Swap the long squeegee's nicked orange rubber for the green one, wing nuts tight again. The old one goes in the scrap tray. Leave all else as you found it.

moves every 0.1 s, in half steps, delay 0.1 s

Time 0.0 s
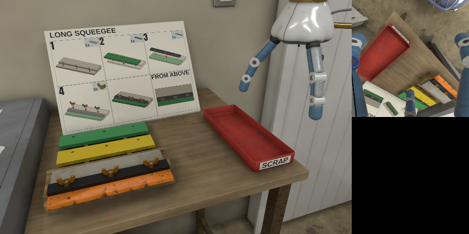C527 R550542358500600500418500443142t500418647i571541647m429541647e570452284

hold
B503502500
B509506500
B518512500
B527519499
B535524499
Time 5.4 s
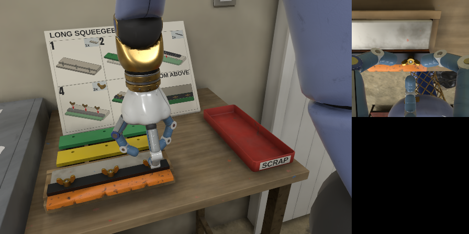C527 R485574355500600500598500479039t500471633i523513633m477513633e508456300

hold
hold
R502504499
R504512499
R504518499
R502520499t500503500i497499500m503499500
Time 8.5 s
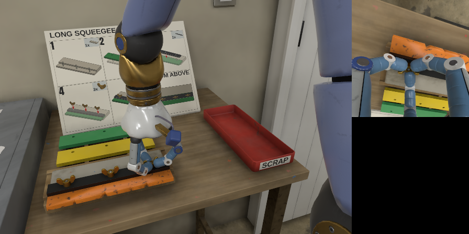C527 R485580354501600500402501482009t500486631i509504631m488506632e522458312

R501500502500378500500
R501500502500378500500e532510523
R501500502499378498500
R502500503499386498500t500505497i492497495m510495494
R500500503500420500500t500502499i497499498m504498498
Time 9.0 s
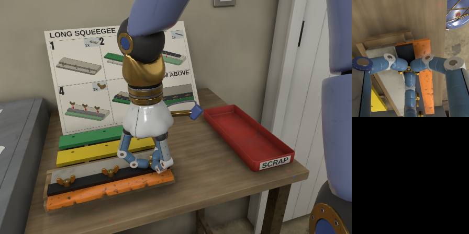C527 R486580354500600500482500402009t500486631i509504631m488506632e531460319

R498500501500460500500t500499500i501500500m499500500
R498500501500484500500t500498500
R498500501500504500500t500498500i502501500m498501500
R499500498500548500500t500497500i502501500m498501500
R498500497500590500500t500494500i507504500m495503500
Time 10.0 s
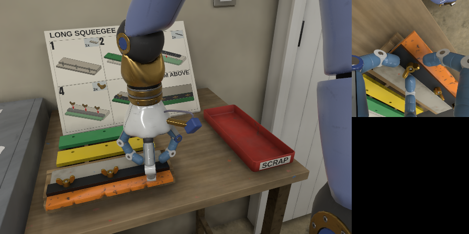C527 R485580354500600500413500451041t500473632i527516632m477513632e526459315

R498498501500616500500i496497501
R498498501500616500500
R500500500500616500500
R500500500500616500500
R501498502500616500500
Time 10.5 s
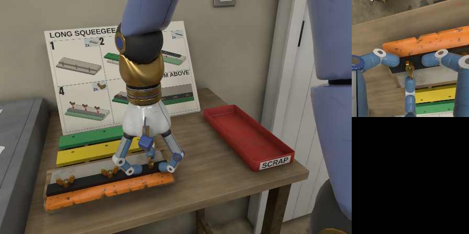C527 R485580355500600500420500560039t500473633i524513633m476514632e519458310

R501498502500616500500
R500500500500616500500
R500500500500616500500
R502500499500616500500
R502500499501616502500
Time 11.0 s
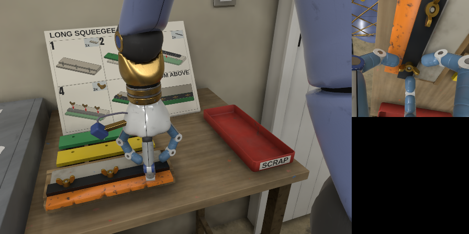C527 R485580355500600500503500600039t500473633i524513633m476514632e515458308

R502500499501616502500
R500498500500616500500
R500500500500616500500
R499500498500616500500
R499500498500614500500
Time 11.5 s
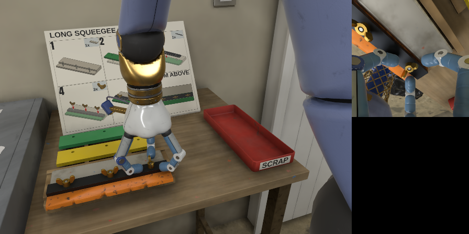C527 R486580354499600500588500547039t500473633i524513633m476514632e510458305

R499498498500616500500
R497500500500616500500
R497500500500616500500e483504490
R498500501500610500500t500502500i497499500m502499500
R500500500500578500500t500508500i492496500m507496500
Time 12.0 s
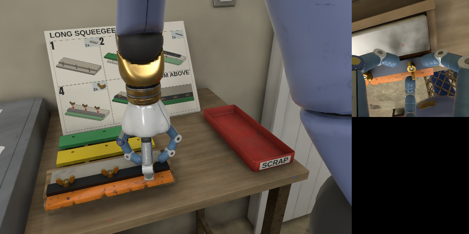C527 R485580354500600500580501440038t500473633i524513633m476514632e504459301

R500500500500540500500t500511500i489494500m510494500
R500500500500514500500t500511500i489494500m510494500
Rt500509500i495497500m509495500
Rt500498500i495497499m505498500
Rt500498499i497498498m502499499
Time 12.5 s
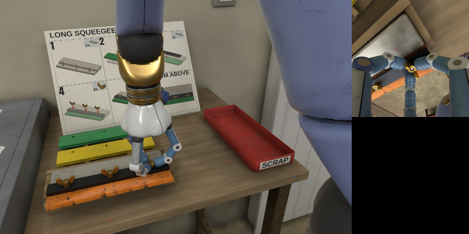C527 R485580354500600500567501426014t500485633i513508634m488507633e503459300

R502500499500492500500t500502496i492495494m505498495
R500500500500454500500t500506495i490494492m507496493
R500498500500410500500t500505497i493496495m505498496
R500498500500388500500t500502499i493496495m506498497
R502498499500384500500i492496495m507499497
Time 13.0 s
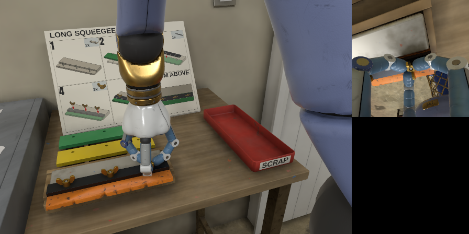C527 R485580354500600500595500470010t500487629i512506632m488504631e505458302

R502498499500384500500t500501500i491495494m508499496
R503498500500384500500t500501499
R503498500500384500500
R503500500500384500500m507501496
R501500502500386500500
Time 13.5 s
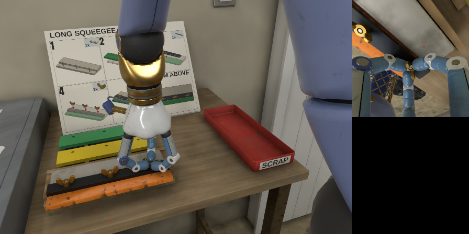C527 R486580354500600500580500561010t500487629i512506632m488503631e510458305

R501498502500384500500
R501498502500384500500
R501500502500384500500
R501500502499384498500i492496494
R501500502499384498500
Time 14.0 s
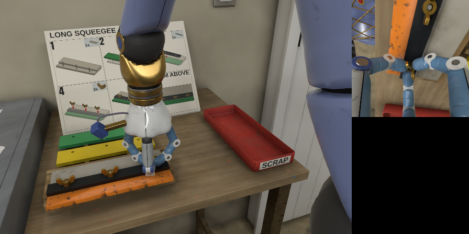C527 R486580355500600500487500599010t500487629i512506632m489503630e515457308

R500500503500384500500t500501500
R500498503498384501500m507502497
R500498503500384500500
R498498501500384500500
R497498500500384500500
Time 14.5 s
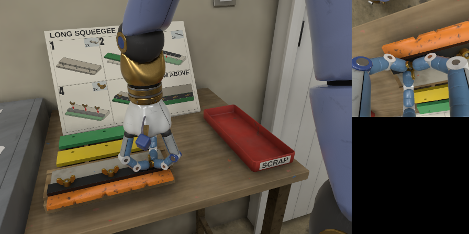C527 R485580355500600500407500538010t500487630i512506632m489503630e520458311

R497500500500384500500e524506519
R497500500500382500500m508502496
R497500500500384500500
R497500500500384500500
R499500498500384500500
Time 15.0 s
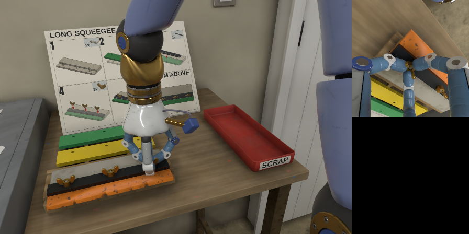C527 R485580355500600500428500431010t500486630i512506632m489503630e527460316

R499500498500382500500
R498500497500392500500i493497496m505500497
R498500497500424500500i498499499m502501499
R499498498500458500500t500499500i501500500m499500500
Rt500498500i501501500m499501500
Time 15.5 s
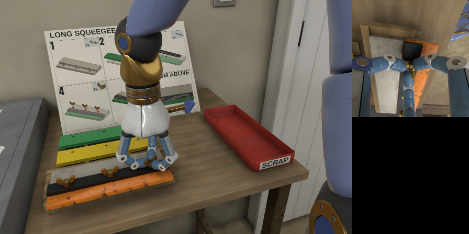C527 R484580354500600500497500400010t500486630i513506632m489502630e531461320

R499500498500504500500t500497500i501501499m498502500
R499500498500546500500t500497500i501501499m498503500
R500500500500590500500t500494501i505503500m493506501
R501500502500614500500t500489502i510507500m489509501
R503500500500618500500t500490503i509506501m491508502
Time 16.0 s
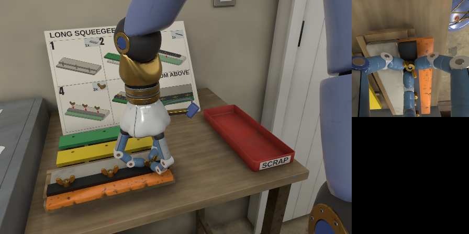C527 R484580355500600500449500414024t500479631i518509632m482507631e528460317

R503498500500616500500t500491503
R501498502502616499500t500497501m498503501
R501500502500616500500
R501500502500616500500t500501499
R502500499500616500500t500501500
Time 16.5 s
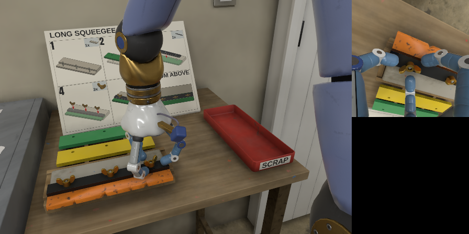C527 R485580355500600500400500501039t500472633i524513633m477513632e522458313

R500500500500616500500
R502500499500616500500
R502498499500616500500
R502498499500616500500
R500498500500616500500
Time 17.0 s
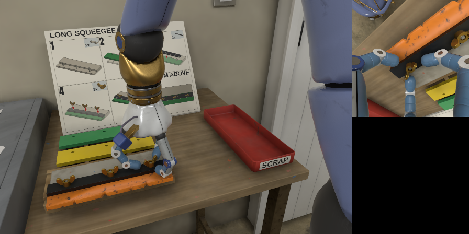C527 R485580355500600500443500582038t500472633i524513633m477513632e518458310

R500500500500616500500
R500500500500616500500
R503500500500616500500
R502500499500616500500
R502500499500616500500
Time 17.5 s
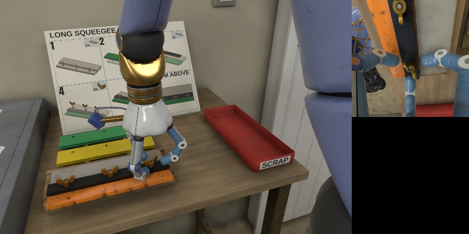C527 R486580355500600500543500590038t500473633i524513633m477513632e513458307

R500500500500614500500
R502500499500614500500
R502500499500616500500e486500491
R500500497502618499500
R499500498502616499500
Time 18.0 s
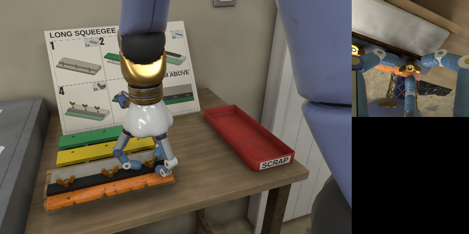C527 R486580354499600500600501507038t500473633i524513633m477513632e508458304

R499500498500616500500
R502500499500608500500t500503500i497499500m502499500
R502498499500576500500t500509500i493496500m507496501
R500498500500542500500t500512500i489494500m510494501
Rt500511500i490494500m510494500
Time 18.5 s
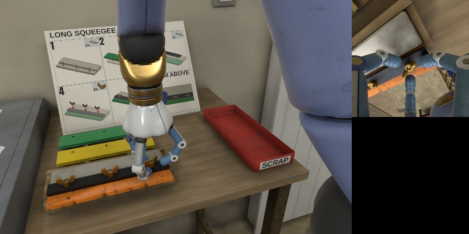C527 R486580354500600500568501427026t500480633i518511633m482510633e503459300

Rt500508500i495497500m505497500
R499500498500500500500t500496500i495497500m505497500
Rt500498498i498499498m502499498
Rt500501497i495497496m505497496
R501500502500492500500t500506496i493496494m507496493
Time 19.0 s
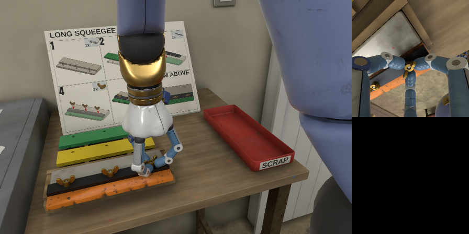C527 R486580354500600500567500426013t500483632i511506632m489506632e502459300

R501500502500452500500t500504498i495497496m505497496
R500498503500410500500t500504499i496497498m504498499
R501498504500388500500
R501498504500386500500t500504498i496495497m504498498
R500500503500384500500t500505497i495494495m505497496
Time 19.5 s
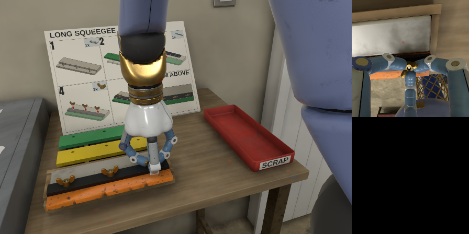C527 R486580354500600500600500491009t500485632i509508631m491505631e506458303

R500500503500384500500i495493495m506497496
R498500501500384500500
R498500501500384500500
R497500500500384500500
R497500500500384500500i495492495
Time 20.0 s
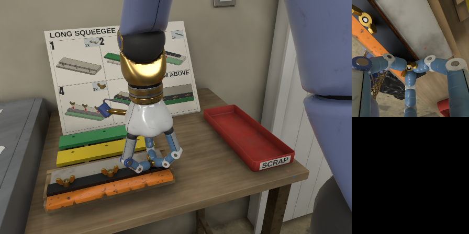C527 R486580355500600500566500575008t500485631i509507631m491505631e510458306

R497500500500382500500
R496500501500382500500
R496500498499384498500
R496500498499384498500
R496500498500384500500
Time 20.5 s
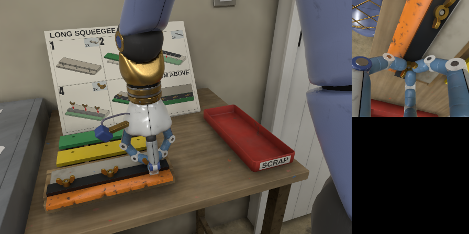C527 R485580356500600500466500594008t500485631i508507631m491505631e515458309

R499500498500384500500i497492496
R499500496500384500500
R499500496499384498500e528504517
R502500496499382498500
R502500499500384500500
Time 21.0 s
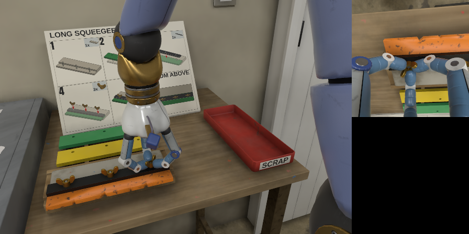C527 R484580355501600500402500518008t500485632i509507631m492505631e521458312

R503502498500384500500
R503502498500384500500t500506496i496491495m505498497
R503502498499384498500
R503502500499384498500
R503502500500382500500
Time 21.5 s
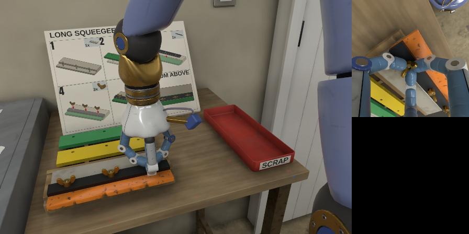C527 R484580354501600500444501417008t500485631i510506631m492505630e528460317

R503502500498390501500t500504497i496495496m503498498
R503500500500424500500t500501499i499498499m501499499
R501500502500460500500t500499500i500501500m499500500
R501500502t500498500i501500500m499501500
R501500502500504500500t500498500i503500500m498501500
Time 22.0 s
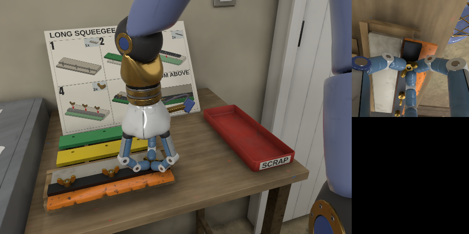C527 R485580354500600501500501400011t500483631i509508631m491506631e532461319

R500500500500546500500t500497500i503500500m498501500
R498500501500590500500t500494500i508502500m493504500
R498500504500612500500t500489501i514506501m487507501
R500500503500618500500t500492501i511505501
R498498501500618500500m489505502
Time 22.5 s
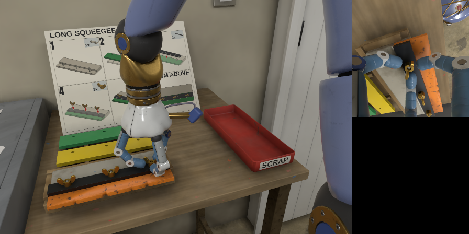C527 R485580354501600500433501426033t500473632i521512632m481512631e527459316

R498500501500616500500m495502501
R498500501500616500500m498501501
R501500502500616500500
R500500500500616500500
R500500500500616500500
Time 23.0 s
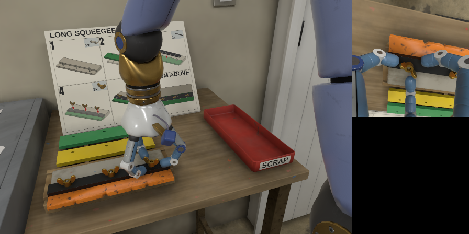C527 R485580355500600500402500522039t500472632i523513632m476514633e521458312

R500498500500616500500
R500498500500616500500
R500500500500616500500
R501500502500616500500
R501500502500616500500
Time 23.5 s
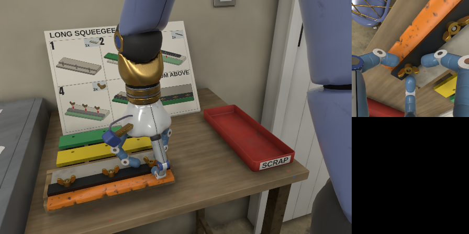C527 R485580355500600499461501592039t500472632i523513632m476514633e517458310

R501500502502616499500
R501500502502616499500
R500500500500618500500
R500498500501616502500
R501498502500616500500
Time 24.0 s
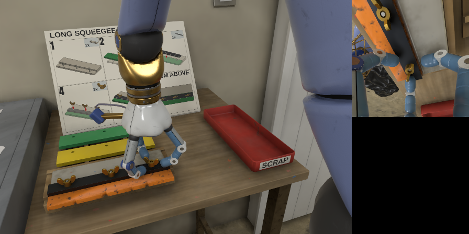C527 R485580355500600500561500579039t500472632i523513632m476514633e511458307

R501498502500616500500
R501500502500616500500
R502500499502616499500
R502500499500616500500
R502500499500616500500e484502492
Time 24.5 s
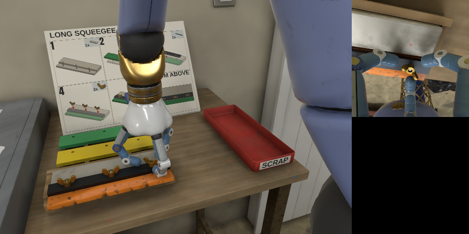C527 R485580355500600500599500486039t500472632i523513632m476514633e506458303

R503500500500608500500t500504500i498499500m502498500
R502500499500578500500t500509500i493496500m507496500
R500500497500540500500t500512500i490494501m510494500
Rt500510500i490494500m511494500
Ri496498500m507496500
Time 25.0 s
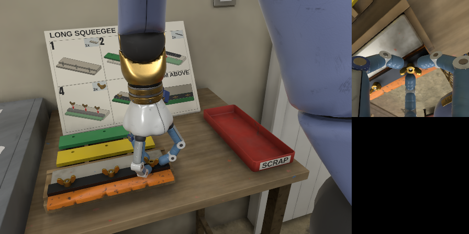C527 R486580355500600500567501426019t500483633i515509633m484509633e503459301

R500500500500500500500t500499499i497499498m503498498
R500500500t500501498i495498496m504497496
R500500500500492500500t500502497i493496495m506497495
R498500501500450500500t500504497i492496495m507496495
R498498501502406499500m507496495
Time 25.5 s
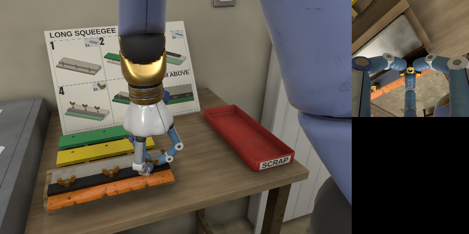C527 R486580355500600500577500436012t500485631i511506630m488507631e503459302

R497498502500382500500t500505498i493496496m509495495
R496498501500378500500t500506497i492496495m510494493
R496498501500378500500t500507496i491495494m511494492
R497498500500376500500m512494492
R499498498500376500500t500505497
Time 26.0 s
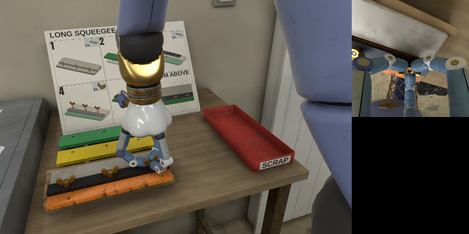C527 R485580355500600500596500528009t500487630i510505630m488507631e507458304

R499498498500378500500
R498498497500376500500m511493492
R498498497500376500500
R500498497500378500500
R500500497499378498500
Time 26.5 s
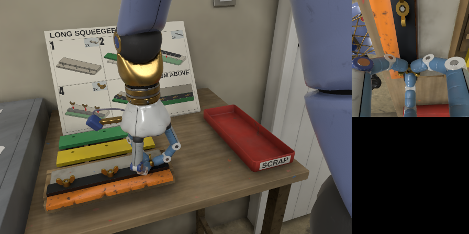C527 R485580355500600501506499600008t500487630i509504630m488507631e514458308

R500500497499378498500
R502498496497376500500
R503498498498378501500
R503500498500376500500
R502500499500376500500
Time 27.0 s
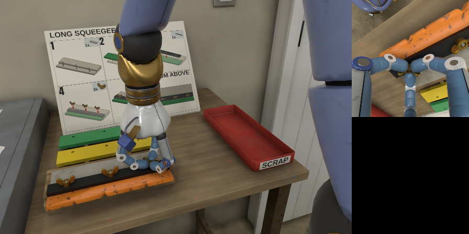C527 R485580354500600500413500550008t500487630i509504630m488507631e519458311

R503500500500378500500
R503500500500378500500
R503500500500376500500
R501500502499378498500e530508520
R501500502500386500500
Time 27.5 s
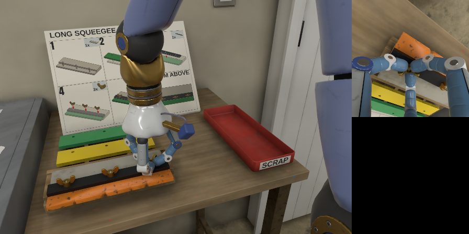C527 R485580354501600500417501444008t500487630i509504630m489507631e526459315

R501498502500428500500
R501494502500472500500
hold
R501494502i492498494m510492492
hold
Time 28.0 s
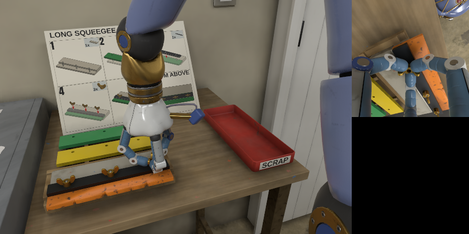C527 R485579354500600500439501420008t500487630i509504630m489507631e528459316

hold
hold
R500494500
R502488503500502500500
R508482511500514500500
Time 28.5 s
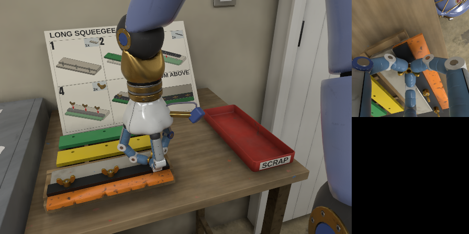C527 R485578355500600500439501421008t500487630i509504630m488506631e529459315

R516476525500532500500
R534480552500560500500
R551488574500584500500
R561496592500598500500
R562502593500602500500
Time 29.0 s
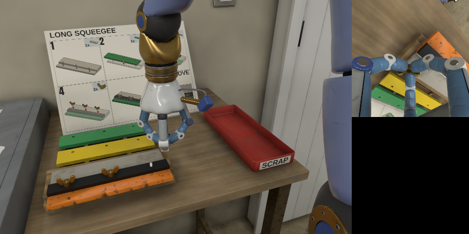C527 R494574367500600500409500459008t500487630i509504629m488506631e530459315

R556514585500592500500
R546526571502574499500
R532550549502550499500
R516568525502526499500
R507568512503510500500
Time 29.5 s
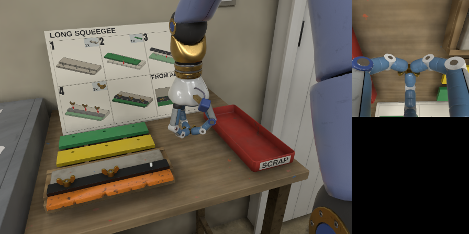C527 R506582385500600499403501524008t500487630i509504629m488506631e531466326

R504556505503504500500t500504497i494498497m507494494
R503538500t500502499i498499499m503498498
R502520499t500499500i501500500m499500500
R499506498t500499500i501501500m499501500
R499502498t500498500i502501500m499501500
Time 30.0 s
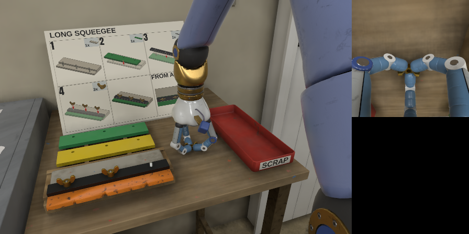C527 R507592386500600500404500527010t500486631i510504630m487507632e529472333

R500500500t500497500i502502500m499501500
Rt500493500i507504500m495503499
Rt500488502i512508502m489506500
Rt500491501m491505500
Rt500494501
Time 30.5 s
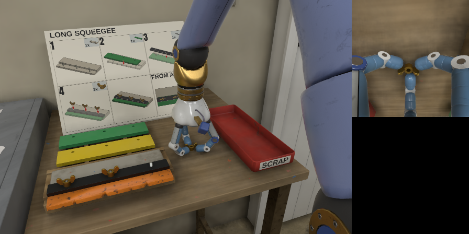C527 R507593386500600500404500527028t500477632i518509631m480511632e529472333

Ri504503501
R500496500m499501501
R500492500i501501501
R499478498500502500500
R498460497500506500500
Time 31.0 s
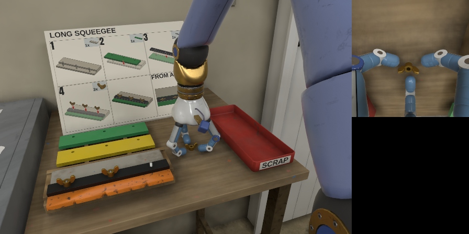C527 R506590386500600500404500527039t500473632i523513633m476514633e529471332

R492438493500516500500
R485422486500532500500
R475426476500554500500
R466452468497576500500
R460478463497592500500
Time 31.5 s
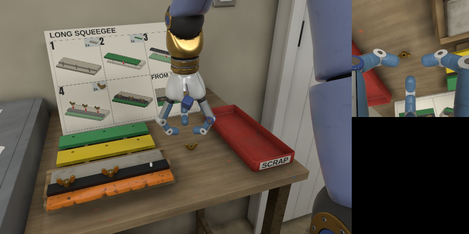C527 R502574381500600500421500561039t500473632i523513633m476514633e526462321

R454492459500602500500
R454496455500606500500
R452500453500608500500
R451500454498608501500
R449498456500608500500
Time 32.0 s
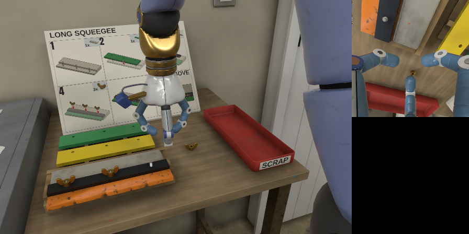C527 R490573370500600500504500600039t500473632i523513633m476514633e516459313

R449498456500608500500
R451500454500608500500
R451502454500608500500
R452500456500608500500
R452500456501608502500
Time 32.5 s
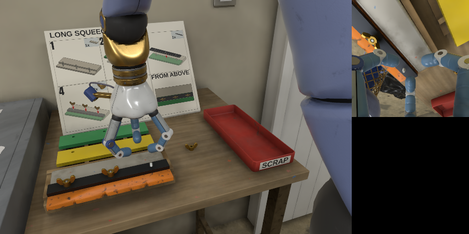C527 R477573358500600500585500553039t500473632i523513633m476514633e508458305

R451500454501608502500
R457500460500596500500e480498477
R467500470500576500500
R482500483500546500500
R491500492500520500500
